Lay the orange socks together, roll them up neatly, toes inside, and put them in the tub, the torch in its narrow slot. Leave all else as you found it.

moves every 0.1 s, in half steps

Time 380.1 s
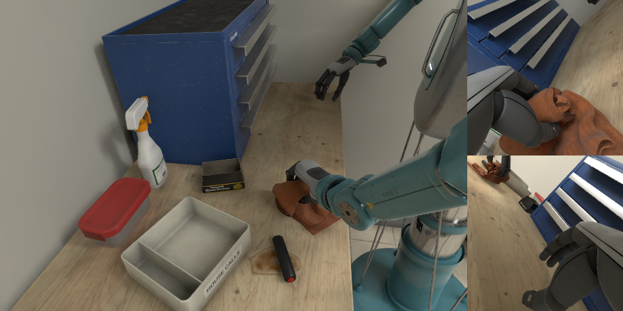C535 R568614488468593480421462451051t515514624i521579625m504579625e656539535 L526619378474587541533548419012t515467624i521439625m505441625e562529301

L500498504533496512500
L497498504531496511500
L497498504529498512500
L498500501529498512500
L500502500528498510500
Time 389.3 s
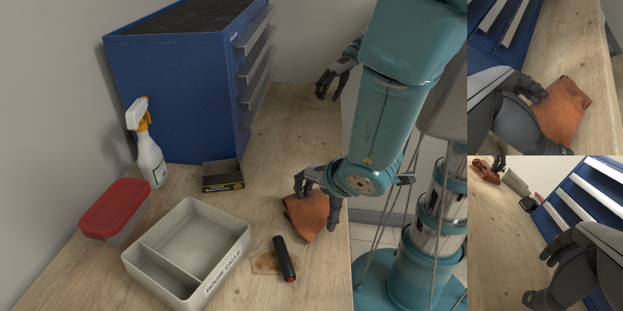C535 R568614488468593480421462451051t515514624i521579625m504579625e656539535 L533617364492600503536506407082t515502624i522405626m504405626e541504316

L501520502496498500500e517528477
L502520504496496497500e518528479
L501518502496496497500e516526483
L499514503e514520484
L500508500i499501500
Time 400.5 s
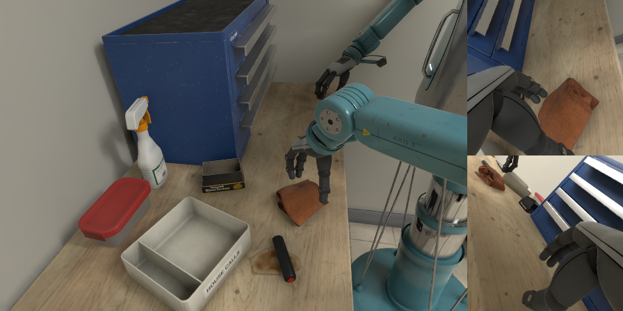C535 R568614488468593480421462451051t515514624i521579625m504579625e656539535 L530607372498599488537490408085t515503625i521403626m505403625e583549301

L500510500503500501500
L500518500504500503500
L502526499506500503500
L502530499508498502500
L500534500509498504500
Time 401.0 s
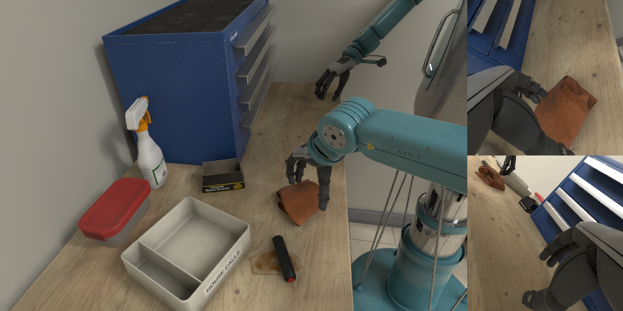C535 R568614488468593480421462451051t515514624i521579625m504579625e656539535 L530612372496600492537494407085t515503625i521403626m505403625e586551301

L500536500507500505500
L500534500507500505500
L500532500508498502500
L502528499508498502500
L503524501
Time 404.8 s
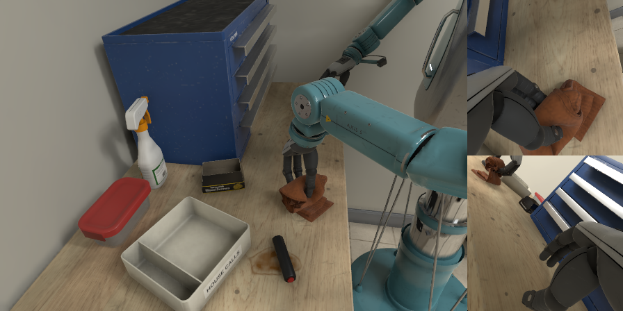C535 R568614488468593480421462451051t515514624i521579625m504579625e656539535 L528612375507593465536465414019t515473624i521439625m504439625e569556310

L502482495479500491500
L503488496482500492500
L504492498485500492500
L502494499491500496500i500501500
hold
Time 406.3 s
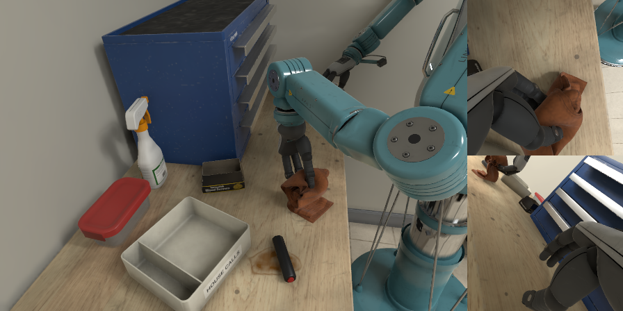C535 R568614488468593480421462451051t515514624i521579625m504579625e656539535 L529608374522568430526427437019t515473624i521439626m504440625e553559327

L498504505477500492500e467494536
L498506505483500493500e473494530
L498510508491500496500e480494522
L497512511496500497500e487496514
L495512512e490498512
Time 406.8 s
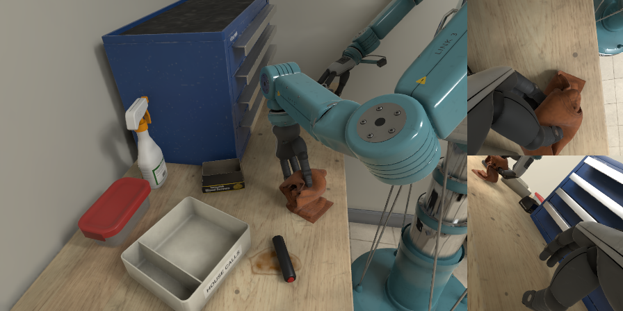C535 R568614488468593480421462451051t515514624i521579625m504579625e656539535 L528610376525558423523419446019t515473624i521439626m504440625e547558334

L497514511e491498509
L497514511e493498508
L495512512e493498508
L494512510503500501500
L496512509505500502500
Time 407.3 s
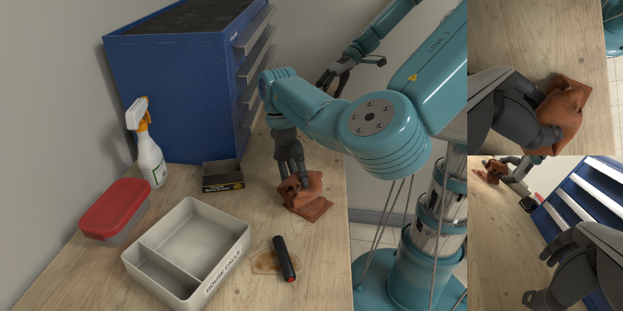C535 R568614488468593480421462451051t515514624i521579625m504579625e656539535 L527614379524559423523420445019t515473624i521439626m504440625e545558337

L496510509506500503500
L497508511
L496508509504500503500
L498508508504500503500
L497508506505500502500
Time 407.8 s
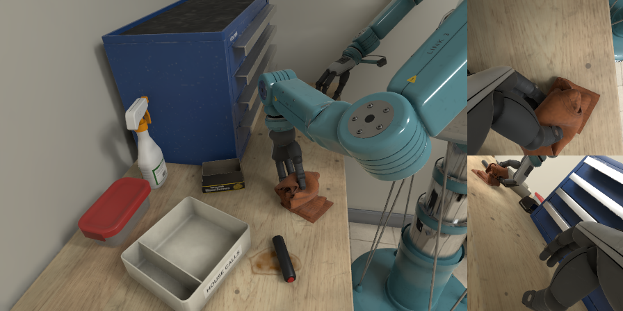C535 R568614488468593480421462451051t515514624i521579625m504579625e656539535 L526616381523563426525422442019t515473624i521439626m504440625e545559337

L497506506
hold
hold
hold
L500494500500502500500
L501486502498504501500
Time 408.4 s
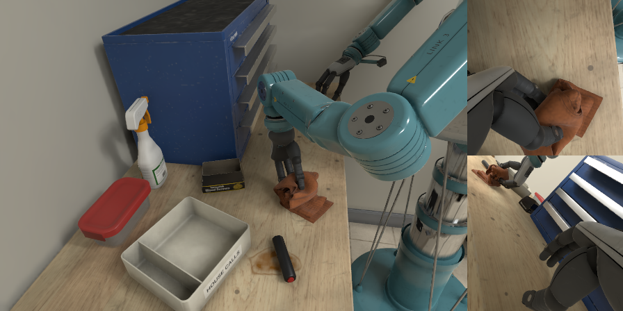C535 R568614488468593480421462451051t515514624i521579625m504579625e656539535 L525616382523564427524423441019t515473624i521439626m504440625e545559337

L501480502497504499500
L500478500497504499500
L500476500497504499500
L502474499496506497500e487484500
L502472499495506498500e482478501
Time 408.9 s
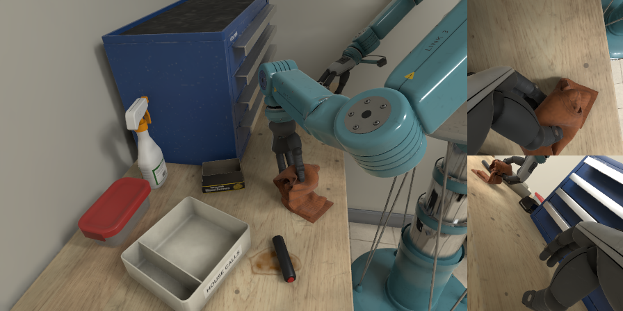C535 R568614488468593480421462451051t515514624i521579625m504579625e656539535 L526610382520562424521422442019t515473624i521439626m504440625e543557338

L499470498495506498500e484478500
L501470497497508499500e487480498
L502472495497510499500e490480494
L503474489496510497500e490478490
L501476486498508496500e491478487
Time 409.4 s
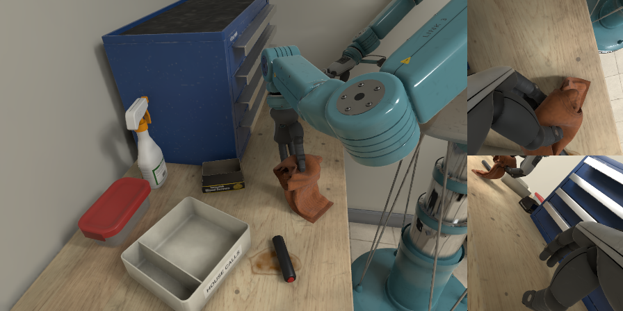C535 R568614488468593480421462451051t515514624i521579625m504579625e656539535 L526603380514559421516420443019t515473624i521439626m504440625e540551337

L503480485499508498500e493476483
L502482483497508499500e494476485
L502482483497506499500e496476484
L502484483499506498500e496478484
L502486483499506498500
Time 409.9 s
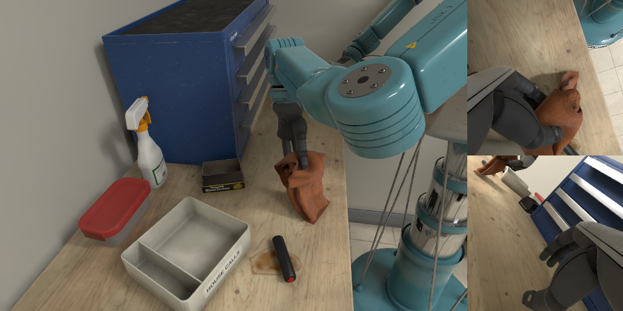C535 R568614488468593480421462451051t515514624i521579625m504579625e656539535 L526598376510558419512419443019t515473624i521439626m504440625e538545332

L501488486
L501492493
L501498497
hold
hold
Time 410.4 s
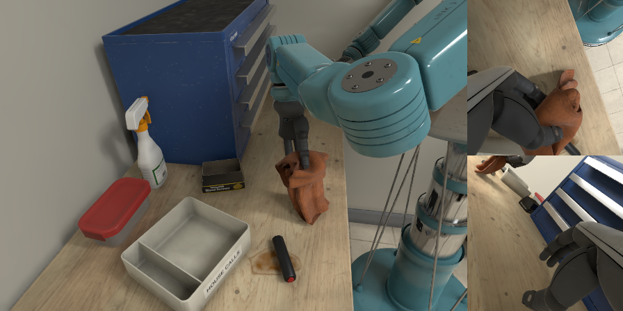C535 R568614488468593480421462451051t515514624i521579625m504579625e656539535 L526596374509558419510418443019t515473624i521439626m504440625e538543331

L500500500500502500500
hold
hold
hold
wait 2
L501502506
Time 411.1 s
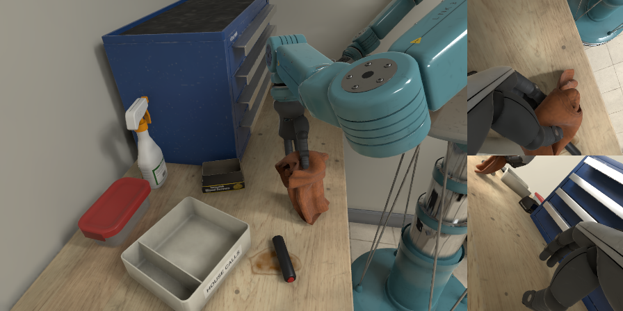C535 R568614488468593480421462451051t515514624i521579625m504579625e656539535 L526596374508558419510418443019t515473624i521439626m504440625e538543331

L504506512
L504508516
L505508518e493502513
L503510519501500502500e491498514
L503512519e494500514
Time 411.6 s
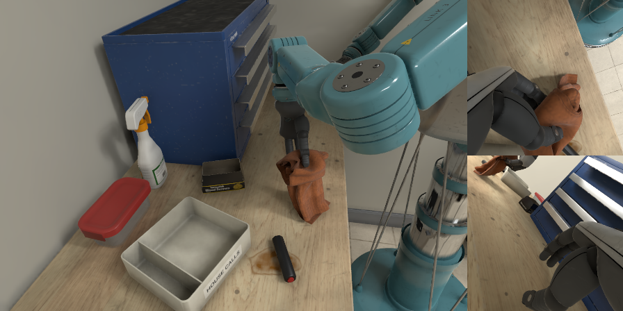C535 R568614488468593480421462451051t515514624i521579625m504579625e656539535 L527599378508558419510419443019t515473624i521439626m504440625e537545334

L504512520503500501500e497506515
L504512520
L502514521503500501500
L502516521504500500500
L501516520504500500500
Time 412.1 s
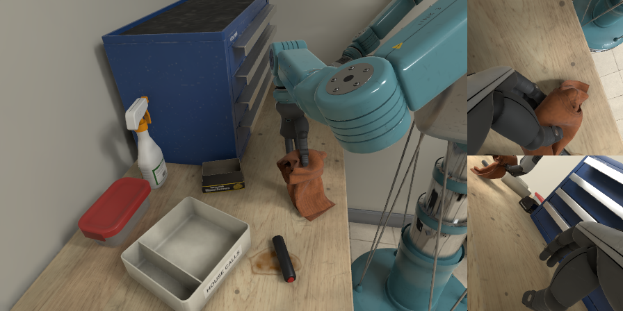C535 R568614488468593480421462451051t515514624i521579625m504579625e656539535 L528602384508560420510420441019t515473624i521439626m504440625e537547338

L503518519504500500500
L502518521505500502500
L502520521505500502500
L502520521507500501500
L501518520507500501500
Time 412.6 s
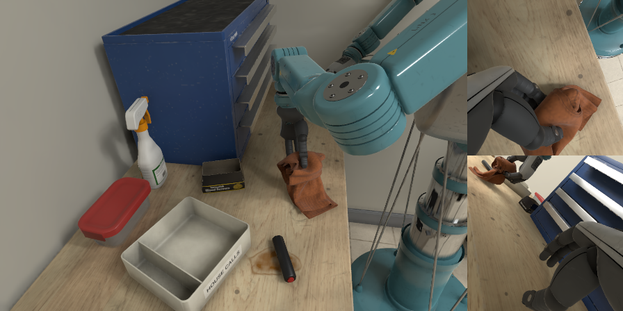C535 R568614488468593480421462451051t515514624i521579625m504579625e656539535 L529607389507564424511423437019t515473624i521439626m504440625e537550341

L501518520510500502500
L501520520511500503500
L501520518511498503500
L501518518513498502500
L501518518514500501500
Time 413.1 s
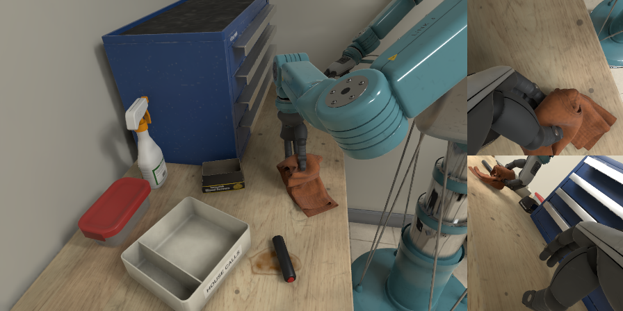C535 R568614488468593480421462451051t515514624i521579625m504579625e656539535 L529613395507571430513430430019t515473624i521439626m504440625e538552342

L501520518514500501500
L500520516515498503500
L500518516518498504500
L499518514521500505500e515510481
L499518512521500505500
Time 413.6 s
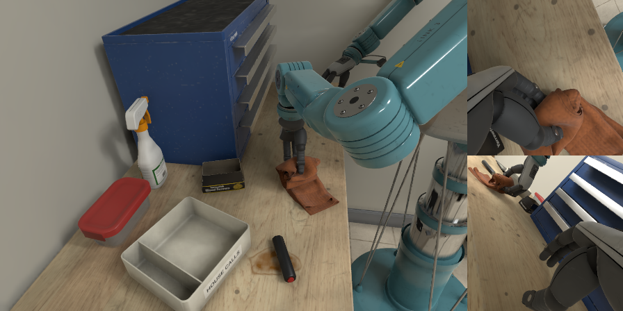C535 R568614488468593480421462451051t515514624i521579625m504579625e656539535 L529618399505581442515442420019t515473624i521439626m504440625e541554339

L498516510521500505500
L498514510521500505500
L499512507520500503500
L500510504520500503500
L501506502517500502500
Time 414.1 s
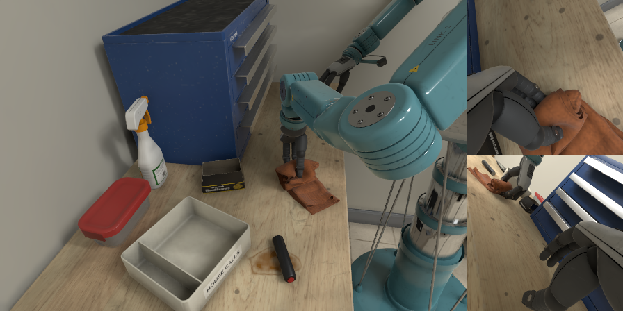C535 R568614488468593480421462451051t515514624i521579625m504579625e656539535 L529622402502590457517458411019t515473624i521439626m504440625e544554333

L500504500515500503500
hold
hold
hold
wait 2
L504496486505496497500t500502501i500498501m500497501
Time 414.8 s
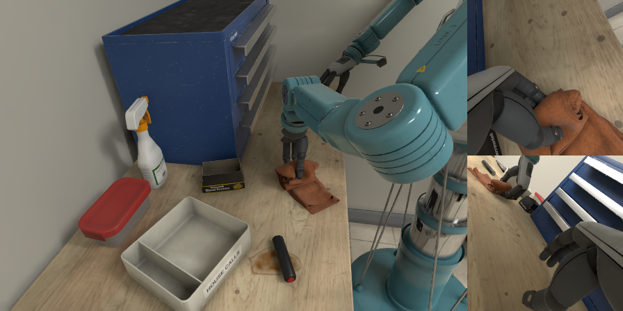C535 R568614488468593480421462451051t515514624i521579625m504579625e656539535 L529622402501593462517462409019t515473624i521439626m504440625e545553330

L507494471510492497500t500515503i500482503m500482503
L508494468513488500500t500529501i500466501m500466501
L509496475515486503500t501530499i500465499m500464499
L509498479518484504500i500477497
L510500481518486504500t500510498
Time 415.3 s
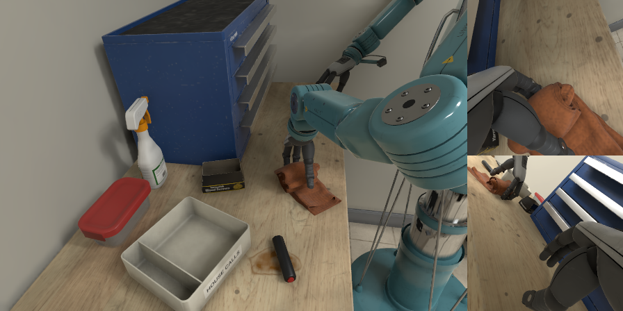C535 R568614488468593480422462451051t515514624i521579625m504579625e656539535 L531621396504596474527474407088t515505625i521401626m504401626e549546319

L510500481514486506500
L511500483512486505500
L510502485514488504500
L508504489514490506500
L507506492514494506500
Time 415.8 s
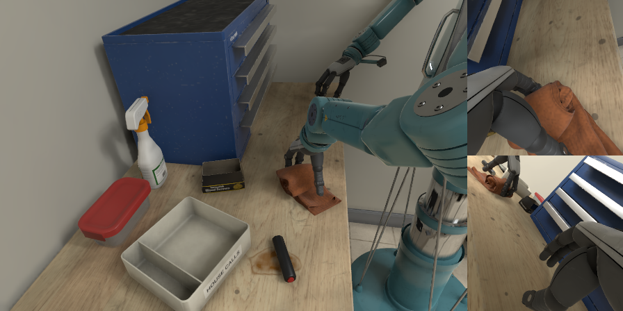C535 R568614488468593480421462451051t515514624i521579625m504579625e656539535 L533621392502599487539487409095t515508624i522398626m504398626e553540312

L503506494513498507500
hold
L502502499503500501500
hold
hold
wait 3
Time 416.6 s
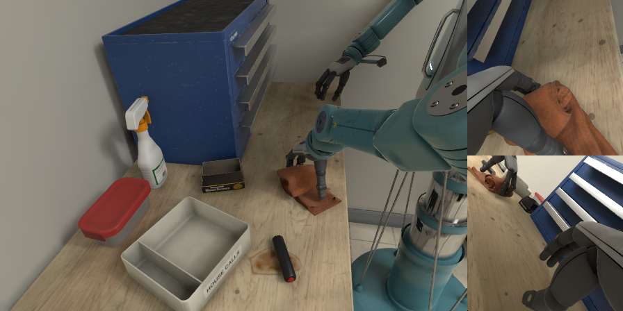C535 R568614488468593480421462451051t515514624i521579625m504579625e656539535 L534622392499600493540494408095t515508624i522398626m504398626e554539310

L503502496501500511500
L507506492502500521500
L510508490503500528500
L510506493503500528500
L505504497502500517500
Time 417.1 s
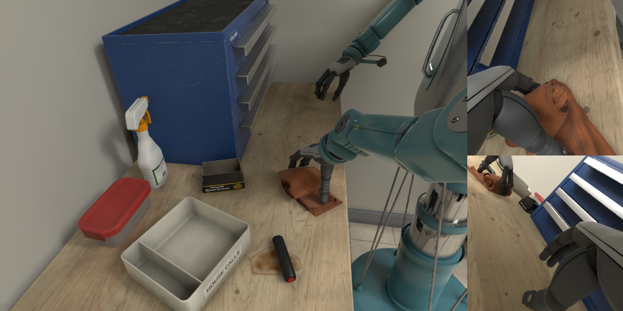C535 R568614488468593480422462451051t515514624i521579625m504579625e656539535 L535624390482598496540503408095t515508624i521398626m504398626e559541307

hold
hold
L499500498
hold
hold
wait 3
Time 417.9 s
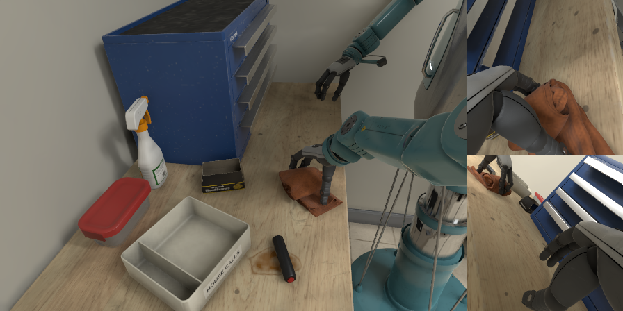C535 R568614488468593480421462451051t515514624i521579625m504579625e656539535 L535624390480598496540504408095t515508624i521398626m504398626e560542307

L500500500501500502500
L501500497t500496500i500502500m500502500
L504498491507498505500t500491500i500508500m500508500
L505496484514498513500t500488500i500511500m500511500
L510494481522500515500t500489500i500510500m500511500
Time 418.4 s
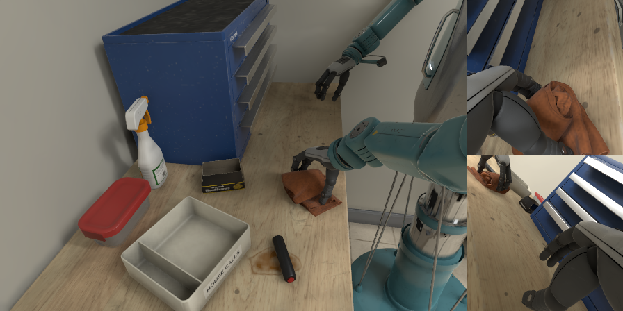C535 R568614488468593480421462451051t515514624i521579625m504579625e656539535 L535623388474596503540513409076t515498624i521408626m504407626e563541305

L510492481527500517500t500499500i500501500m500501500e567504469
L511492483531498520500t500495500i500502500m500502499e607528470
L511494483527498522500t500497500m500503500e642550481
L508500485515498515500t501496500i500503500m500505500e607540492
L502502492t501497500i500503500m500505500e548518501
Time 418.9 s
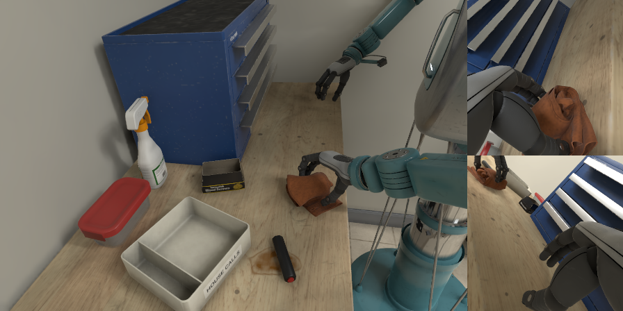C535 R569614488468593480422462451051t515514624i521579625m504579625e656539535 L537621384460589521537536415065t514492624i521411626m504413625e587547299

Li500503500e513506502
Li500503500
Lt501496500i500501500m500501500
Lt501500500i500501500
Li500501500
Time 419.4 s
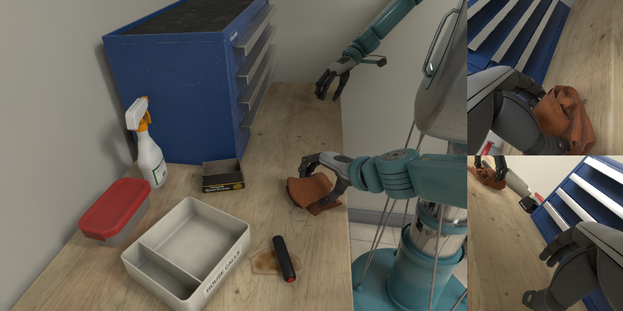C535 R568614488468593480421462451051t515514624i521579625m504579625e656539535 L537621384460589521537536415061t515490624i521414626m504415625e588547299

Lt500502500
hold
Lt500502500
hold
Lt501502500
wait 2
L498494501494500497500
L498488501481500490500
L501486493476500488500e380430505
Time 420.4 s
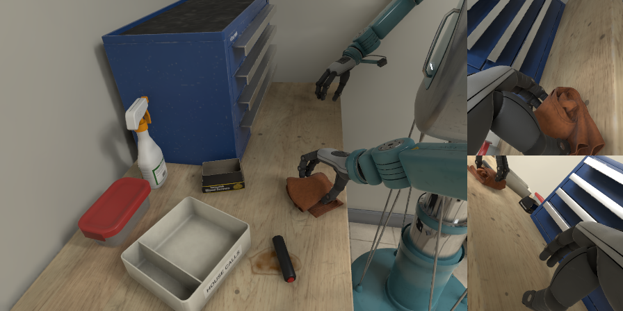C535 R568614488468593480421462451051t515514624i521579625m504579625e656539535 L537620384464592513539528412062t516492624i521415626m504415625e578542298

L505488484476498490500t500499500e412438509
L512488480483500493500
L515490476488500495500
L513494473491500496500
L510496472494500497500e469458505
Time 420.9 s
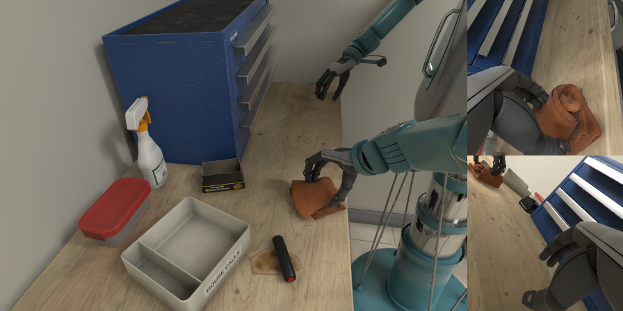C535 R568614488468593480421462451051t515514624i521579625m504579625e656539535 L540617378469595501540514410062t516491624i521415626m504415625e564529300

L511498474e459454513
L514498475e451456522
L513498473
L513502473
L510502476
